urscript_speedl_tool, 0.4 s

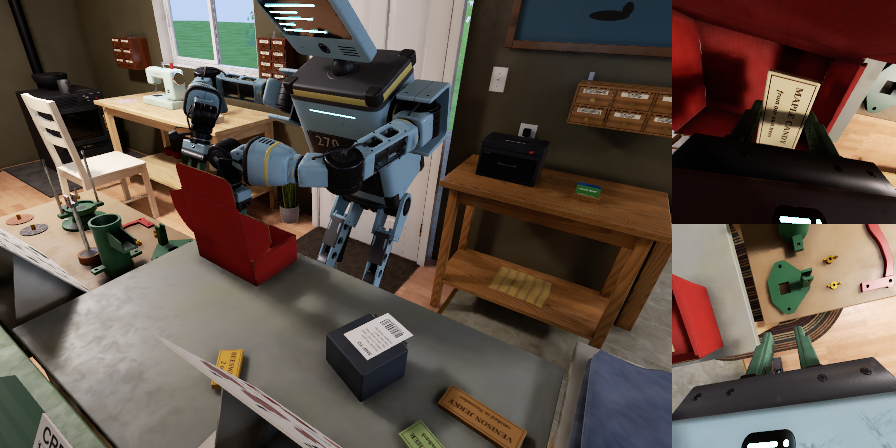R -449 479 1150, -20 94 -27, -81 0 59, 30. L -278 529 947, 0 100 0, -81 0 58, 57. Base. Camera 1424, 1 48 88, 100 -2 0

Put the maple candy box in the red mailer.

speedl(in_tool([0.000, 0.000, 0.000, 0.00, 0.00, 0.00]), a=5) # right
rq_move(186) # right
speedl(in_tool([0.005, 0.006, 0.150, 0.00, 0.00, 0.00]), a=5) # left
rq_move(134) # left
set_base([0.000, 0.000, 0.000])
